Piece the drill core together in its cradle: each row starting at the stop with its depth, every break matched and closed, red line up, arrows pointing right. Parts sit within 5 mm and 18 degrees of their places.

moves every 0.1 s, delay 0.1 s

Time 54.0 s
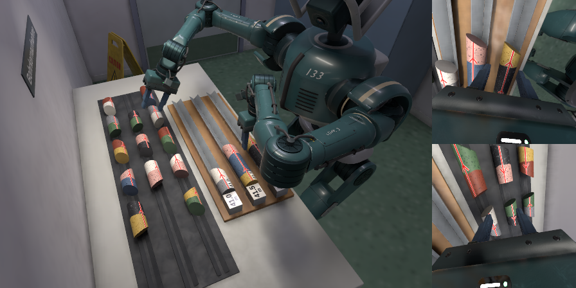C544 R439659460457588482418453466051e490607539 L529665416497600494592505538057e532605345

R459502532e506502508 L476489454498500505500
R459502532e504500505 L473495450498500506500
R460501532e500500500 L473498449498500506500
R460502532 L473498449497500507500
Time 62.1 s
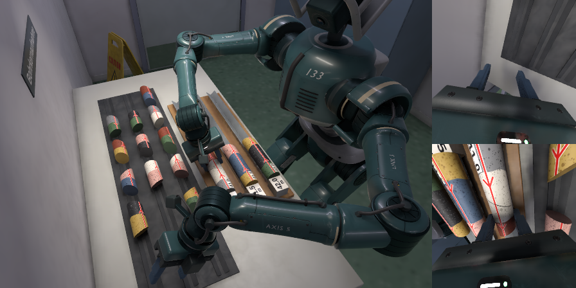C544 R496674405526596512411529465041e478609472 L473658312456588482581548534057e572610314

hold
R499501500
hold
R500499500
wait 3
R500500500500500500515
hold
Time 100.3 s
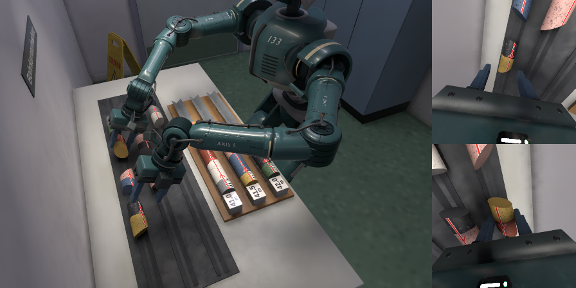C544 R418669424456588482418452468041e466609503 L453658360456588482581548534057e553610362

R540474506503500492500
R551486507505499489500
R556494508506499487500
R557498509506500487500
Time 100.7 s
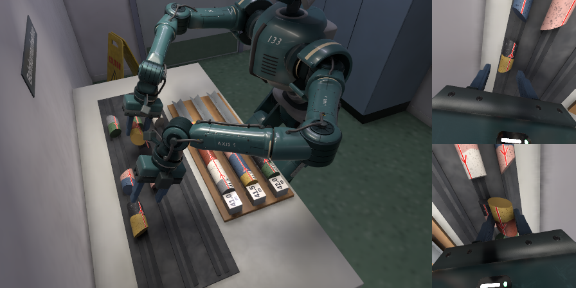C544 R439659427470594487412467465041e465599508 L454658360456588482581548534057e553610362

R557500509505500486500
R558501509505500486500e501496499
R558501509506500486500e502497497
R558500509506500486500e502501495
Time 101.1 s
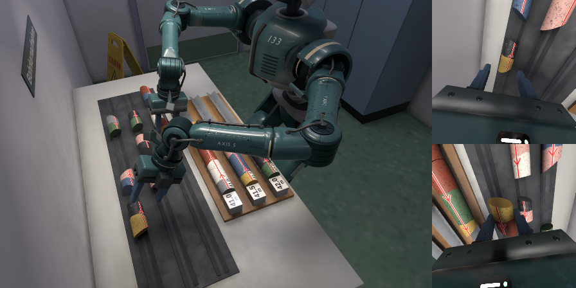C544 R460659430486599494408485463041e465598508 L453658360456588482581548534057e553610362

R558501508506500486500e503503493
R558501508505500486500
R559499509505500486500
R559499509506500486500
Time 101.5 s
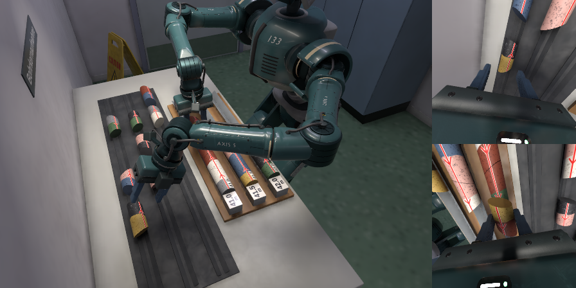C544 R485659434506600501407506463041e466598506 L454658360456588482581548534057e553610362

R558500509506499486500
R556501508505499487500
R555501508503500489500
R547504507502500493500
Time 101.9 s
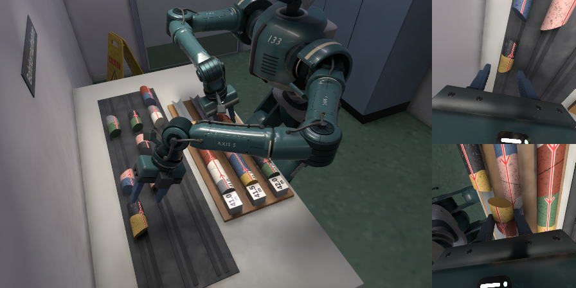C544 R510660437525596509411527464041e468602502 L453658360456588482581548534057e553609362

R533507505501500497500
R519508503
hold
R501500500
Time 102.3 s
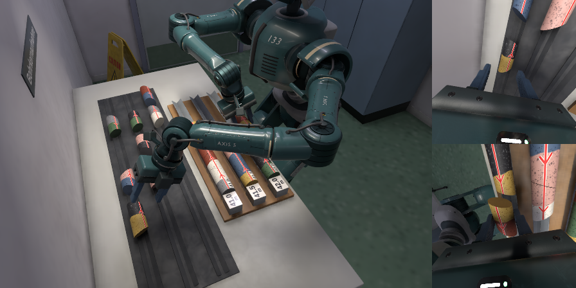C544 R522663439529595510412531464041e470605498 L454658360456588482581548534057e553609362

hold
hold
R500507499
R500514498501500501500
R500517498501500502500
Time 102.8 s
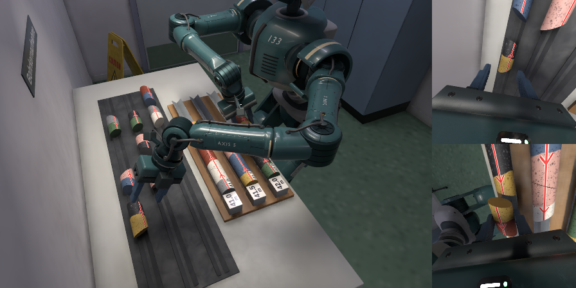C544 R522665439529595510412531464041e470606497 L454658360456588482581548534057e553609362

R500515497500500502500
R500513498500500502500
R500510499
R500507499
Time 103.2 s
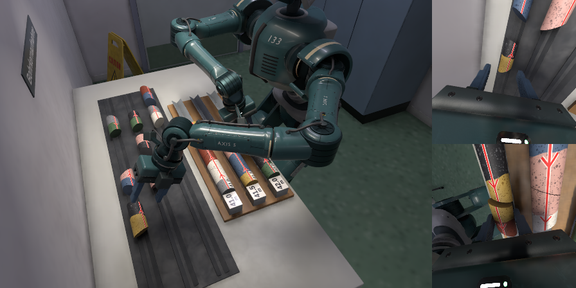C544 R522671438526596511411529464041e471608496 L454658360456588482581548534057e553609362

R500505499
R501504499
R501503500
R500501500
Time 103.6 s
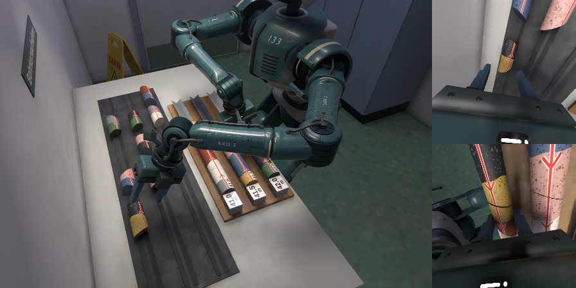C544 R522674437526596511411528464041e471609495 L453658360456588482581548534057e553609362

hold
hold
R499501500500500500514
R499501500500500500510
hold
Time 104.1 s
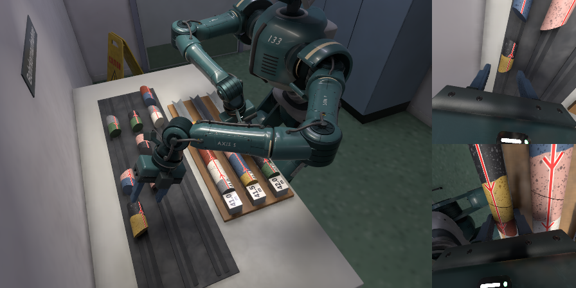C544 R522674437526596511411528465051e471609495 L454658360456588482581548534057e553609362

hold
R499494499
R496483498
R488475502501502501500
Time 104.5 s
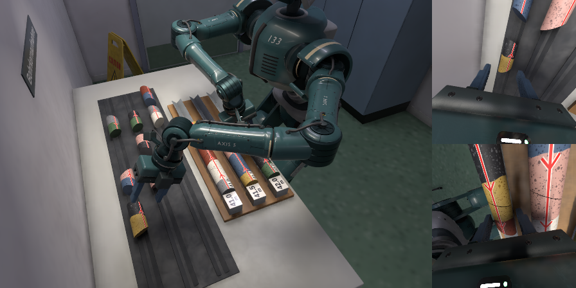C544 R522672437526596511411528465051e471609495 L454658360456588482581548534057e553609362

R477472511501506503500
R468477520502516505500
R463487528503528509500e483474537
R462495530504536511500e486473538
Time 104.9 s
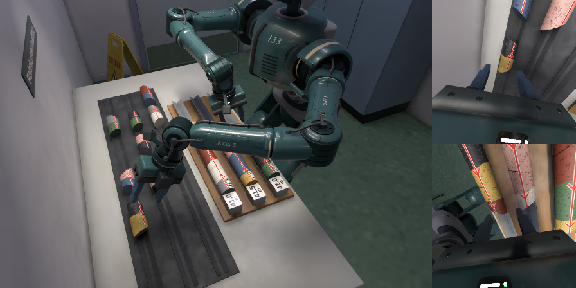C544 R511662443522597509405524481051e467602503 L453658360456588482581548534057e553609362

R464499529503540512500
R465501529502542512500
R465500529501542511500
R465500528499542510500
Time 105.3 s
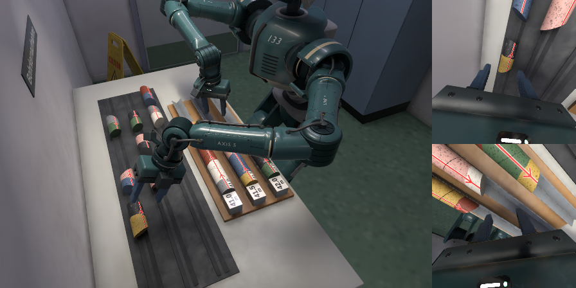C544 R496661456508600503409506540051e462591519 L454658360456588482581548534057e553609362

R465500528497543510500
R465500529495543509500
R465500529494542508500e503486538
R465500528493542508500
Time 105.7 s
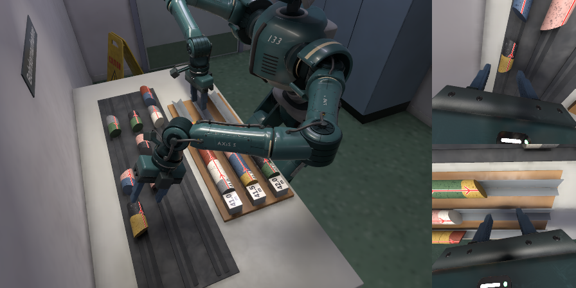C544 R479661470492600496458500591051e462583540 L454658360456588482581548534057e553609362

R466499528491542507500
R466499529489542506500
R465499529488541506500
R465499528487541506500
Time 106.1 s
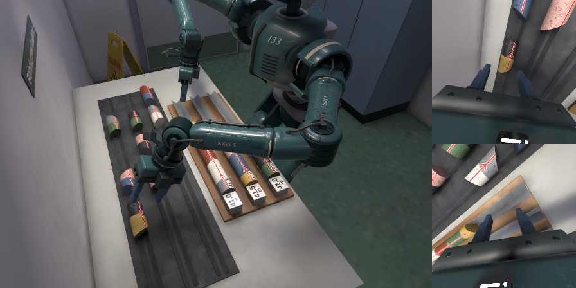C544 R464661483477597490518514597051e464582557 L453658360456588482581548534057e553610362

R465499528485541505500e508507539
R465499529483540504500e510510540
R465499528481539503500e510521542
R464502528482535502500e510530542
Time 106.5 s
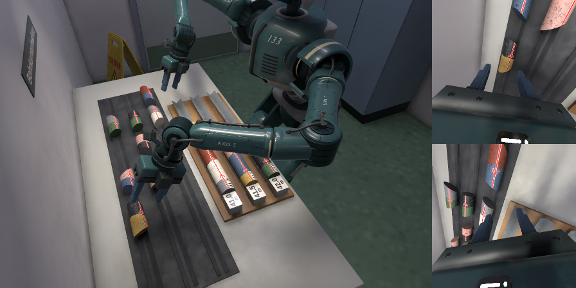C544 R451661494465592485562535570051e467585571 L454658360456588482581548534057e553609362

R461506529485529502500e511534538
R465510525490520502500e509529526
R474514516495509501500
R484512506
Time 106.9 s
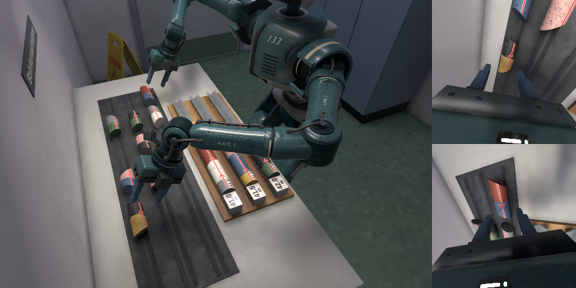C544 R436664505456588482581547534051e471598586 L454658360456588482581548534057e553609362

R494506502500500500500
hold
hold
hold
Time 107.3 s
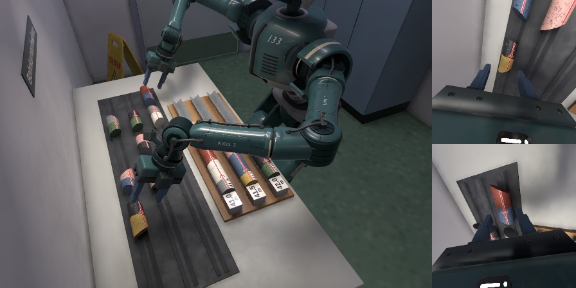C544 R433666506456588482581548533051e472600587 L454658360456588482581548534057e553609362

hold
R500500499
hold
R500500499
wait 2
R496508498500501500500
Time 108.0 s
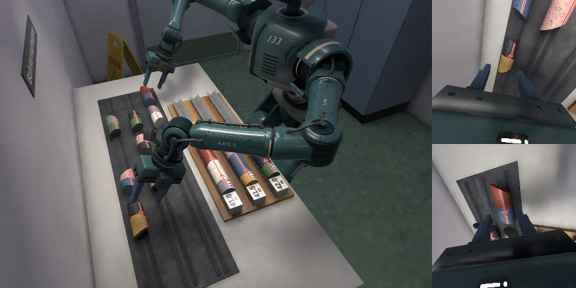C544 R433666506456588482581548534051e472600587 L454658360456588482581548534057e553609362

R492517497
R489523496500501500500e492513491
R489523495500501500500e492516491
R491518496
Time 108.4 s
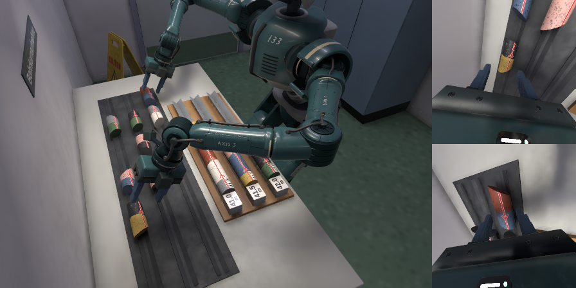C544 R431672505456588482582548533051e469603585 L454658360456588482581548534057e553609362

R494511498
R498505499
hold
R500500500
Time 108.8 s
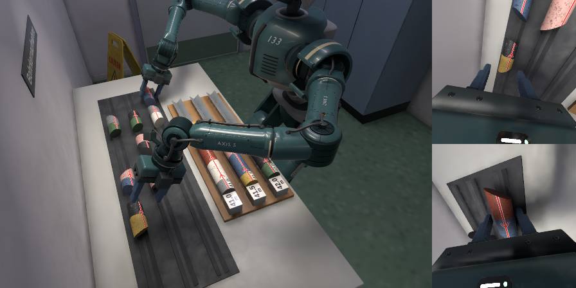C544 R428678504456588483582548532051e467606582 L454658360456588482581548534057e553610362

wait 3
R500500500500500500460
R500500500500500500460
R500500500500500500460
R500500500500500500460
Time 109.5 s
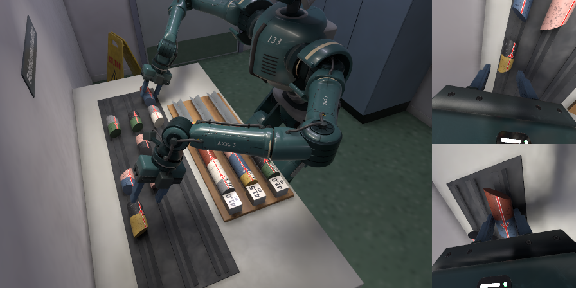C544 R428678504456588483582548532041e467606582 L454658360456588482581548534057e553610362

R500500500500500500490
R500500500500500500490
R500494500500500500490
R500483500
R503468498501499501500
R510458494503496501500
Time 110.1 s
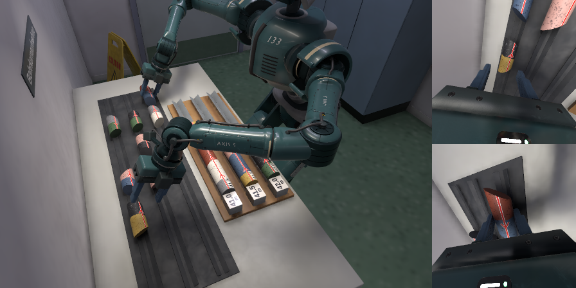C544 R428674504456588483582547532041e468604583 L453658360456588482581548534057e553610362

R520461489507487501500e501479496
R531474483513475501500e496479486
R537486480517467501500e493481480
R537493480518463501500e492485476
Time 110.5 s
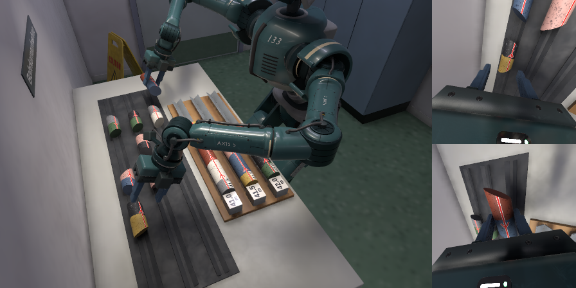C544 R438660498460590484569541559041e467596578 L453658360456588482581548534057e553609362

R536497481518461501500e492487476
R536499482517460500500e493486474
R536500482516460500500e494487471
R535500481515460500500e494489471
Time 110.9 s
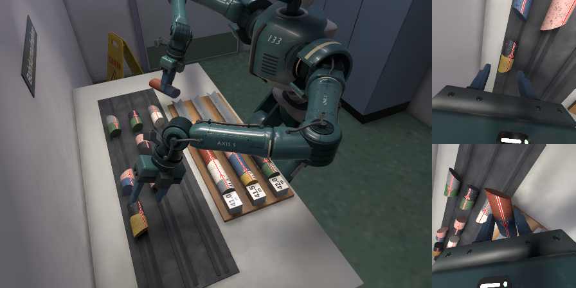C544 R454659490468594488522520595041e464590567 L453658360456588482581548534057e553609362

R535499481514460499500e495490470
R536499482514459499500e495491469
R536500482513459499500e496493468
R536500482511459498500e498494468
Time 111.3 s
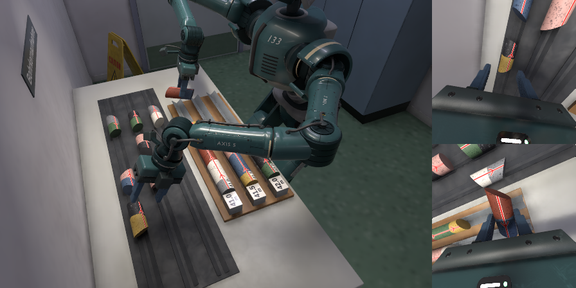C544 R469659481476597491462499593041e461586553 L453658360456588482581548534057e553609362

R536500482510459497500
R536499482510458497500
R535500481509458497500
R535500481508458496500
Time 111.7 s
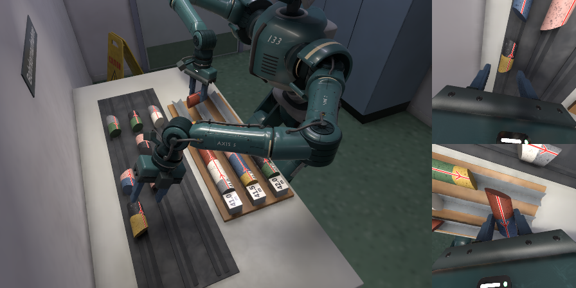C544 R482659474484599494420490559041e461585543 L453658360456588482581548534057e553609362

R536499482507458496500
R536499482505458496500e504504467
R538500481504460495500e506505465
R540501478503466495500e509507461
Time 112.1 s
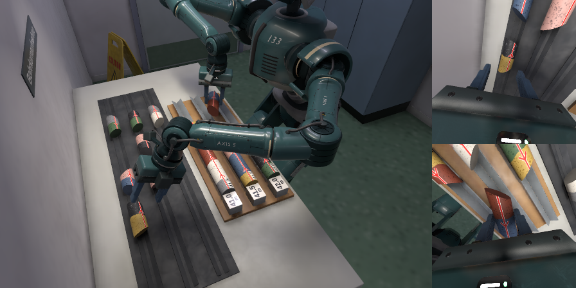C544 R498660466493600498400493499041e461587528 L453658360456588482581548534057e553609362

R537504480502476497500e511506462
R529506485501488499500
R517505492
R507502497
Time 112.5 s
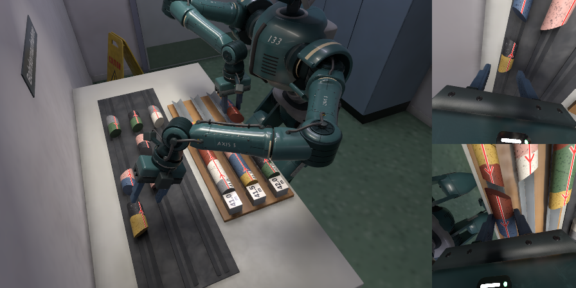C544 R514662457498600500408498462041e466590510 L454658360456588482581548534057e553609362

R501500499
hold
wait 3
R499499501
hold
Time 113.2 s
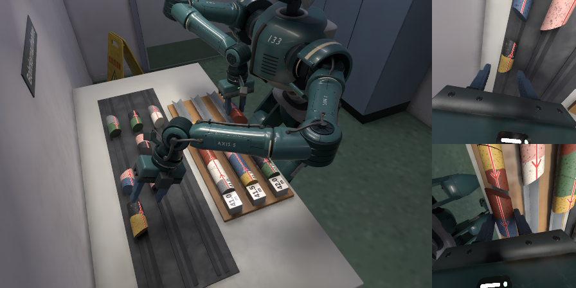C544 R514662457498600500407498462041e466590510 L453658360456588482581548534057e553609362

hold
hold
R500509498500500499500
R500519497
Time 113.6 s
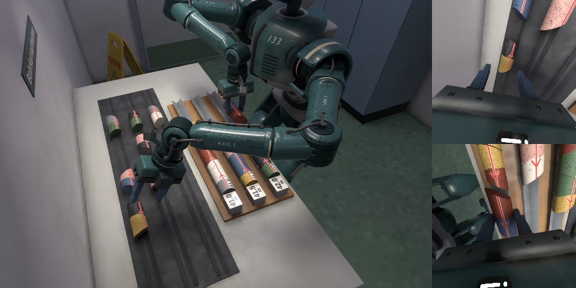C544 R514662457498600500407498462041e466590510 L454658360456588482581548534057e553609362

R501520498
R501515498500501499500
R501509498
R501506499
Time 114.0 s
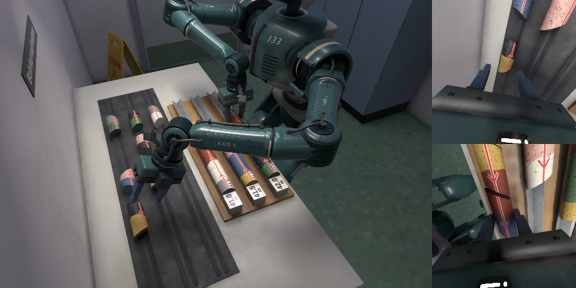C544 R514671456500600500407500463041e466595508 L454658360456588482581548534057e553609362

R501504499
R500502500
hold
hold
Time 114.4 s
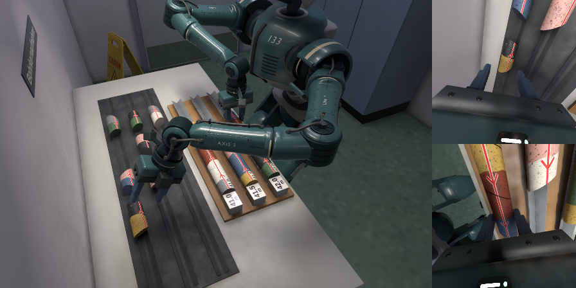C544 R515672456500600500407500463041e466596507 L454658360456588482581548534057e553609362

R500499500
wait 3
R500500500500500500515
R500501500
R500502500
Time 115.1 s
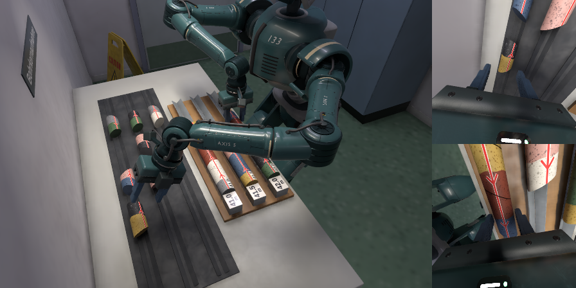C544 R515672456500600500407500463051e466596507 L454658360456588482581548534057e553609362

hold
hold
hold
L497509501500500500495
R500498500 L494518501
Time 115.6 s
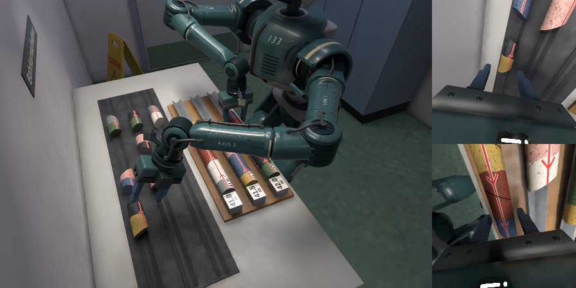C544 R515673456500600500407500463056e466596507 L453658360456588482581548534056e552610362

R500487499 L494522501
R498476502 L495519501
R489473514 L498512501
R480476527
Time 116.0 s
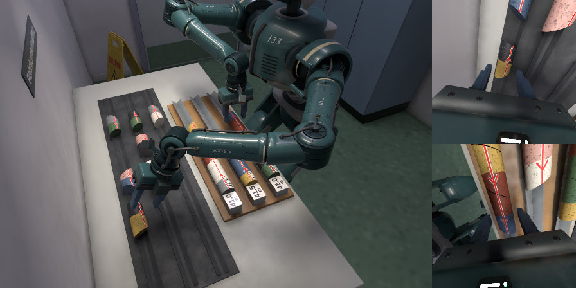C544 R514667456500600500407500463056e466593509 L451666361456588482581548534052e550613363

R472484537
R468492542
R467497545
R467499545501499500500
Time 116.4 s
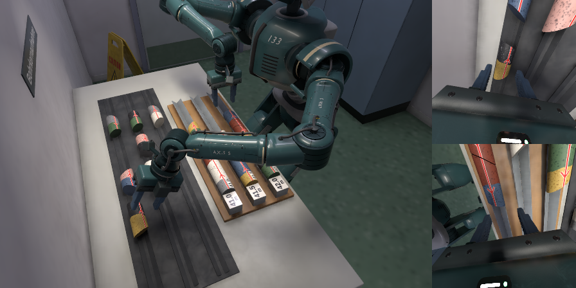C544 R504660470500600500407500463056e460590529 L451667361456588482581548534052e550613363

R467499544e500504564
R467499544e506505564
R466499545e512509564
R466500545500500501500e518512562
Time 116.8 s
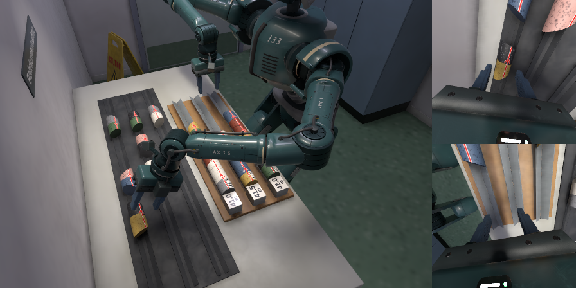C544 R488659492501600500407501462056e462594565 L451667361456588482581548534052e550613363

R466500544e522514559
R467499544e526515553
R466499545e530514550
R466499545
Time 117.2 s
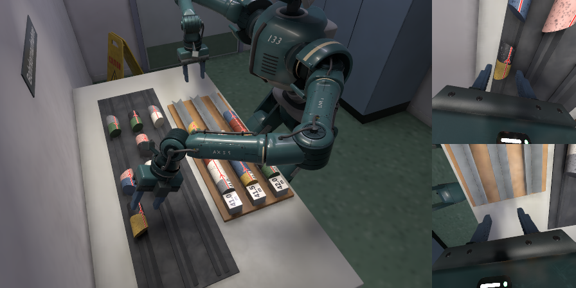C544 R474659512500600499407500462056e473600589 L451667361456588482581548534052e550613363

R466499544
R468499542501499501500
R474500534
R481500524
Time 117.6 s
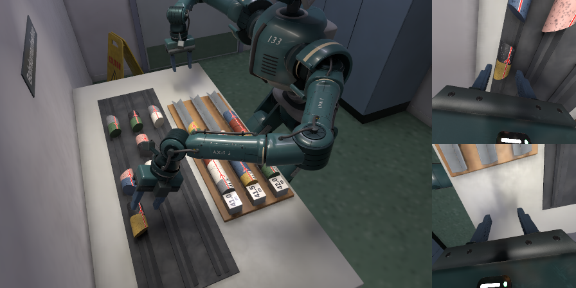C544 R462659528500600499408500462056e483605601 L451667361456588482581548534052e550613363

R490500513
R496500504
hold
hold
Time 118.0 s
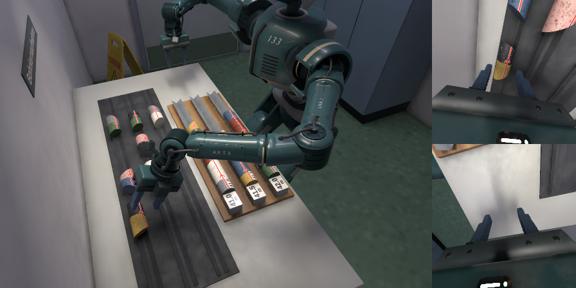C544 R457659535500600500408500461056e487607604 L451667361456588482581548534052e550613363

L497506499
L493512499499500500500
R500500500 L490518498
L489521496499500499500
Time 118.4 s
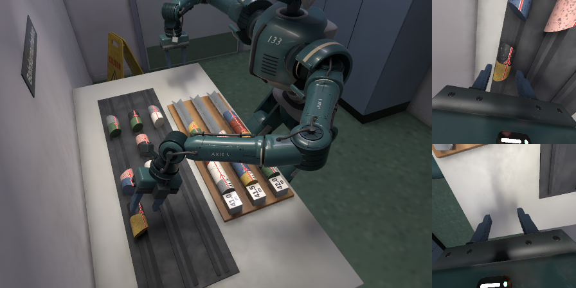C544 R457659535500600500408500461056e487607604 L450670360456588482581548533052e549614364

L490520496
L492516497
L495511498
L496507498
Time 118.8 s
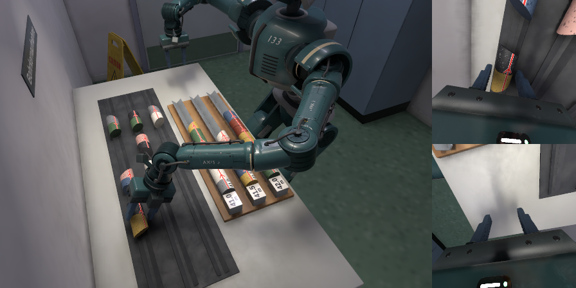C544 R457659535500600500408500461056e487607604 L446678359457588481582547533052e544618366

hold
hold
hold
L500500500500500500460
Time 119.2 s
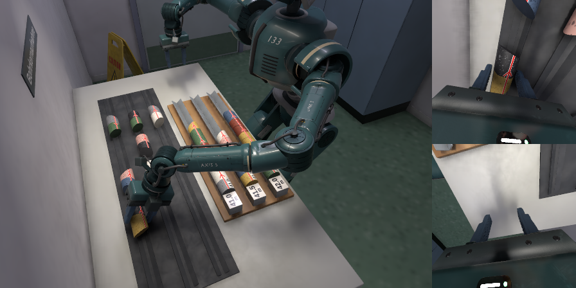C544 R457659535500600500408500461056e487607604 L445680359457588481582547533052e543619367

L500500500500500500460
L500500500500500500460
L500500500500500501460
L500500500500500500490
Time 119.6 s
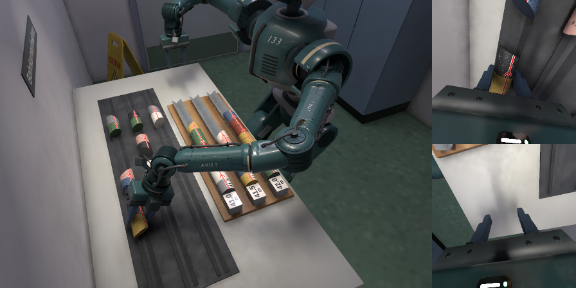C544 R457659535500600500408500461056e487607604 L445680359457588481582547533042e543619367

L500500500500500500490
L500493500500500500490e499494500
L500481500e500490499
L500466504e502485498
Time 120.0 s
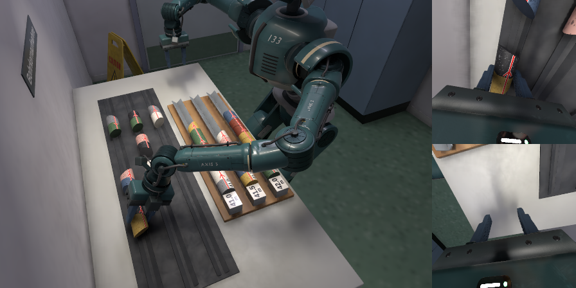C544 R457659535500600500408500461056e487607604 L445678359457588481582547533042e543618366

Re500501499 L503457512501500499500e503482498
L506458525502500497500e499480500
L511471540503500493500
L513484551504500490500
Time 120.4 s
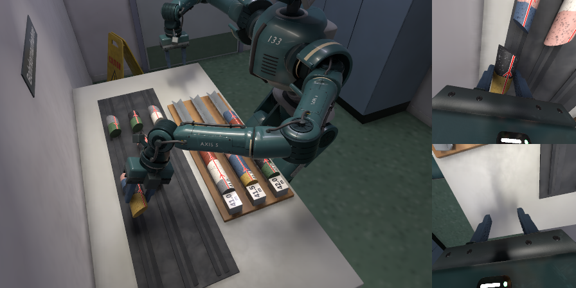C544 R457659535500600500408500461056e487607604 L447662366460590482583544534042e544611366

L514493555505500488500
L514498556506500487500
L515500557507500487500e480494512
L515501557506500487500e481493513
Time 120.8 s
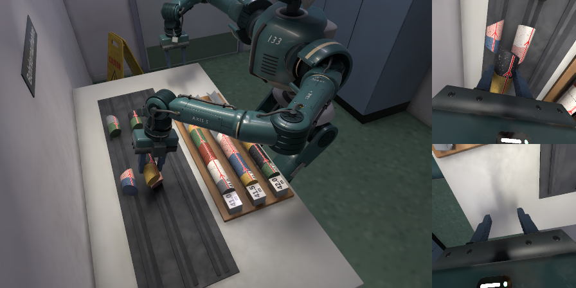C544 R457659535500600500408500461056e487607604 L453659389477597489589526537042e538607369

L515501557506501487500
L515500557506501487500
L516500556506500487500
L516500556506500488500
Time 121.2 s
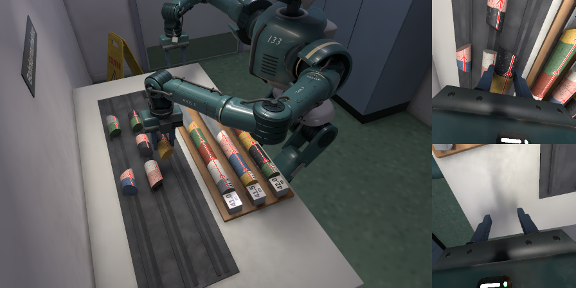C544 R457659535500600500408500461056e487607604 L461660416498600498593503538042e526606378

L516500556506500488500e478500521
L515499556506500487500e477500524
L515499556506500487500e477502526
L515501555506500488500
